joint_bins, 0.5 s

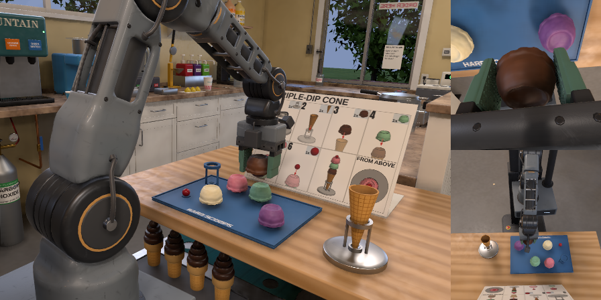R joints 8 13 108 0 59 -7, 470 -55 126, 0 0 -100, 0 -100 0, 58. Torso joints 496. Base. Camera -215 -395 374, 82 51 -26, 54 -84 4

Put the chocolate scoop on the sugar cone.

162 123 109 129 152 94 152 128 128 128 128
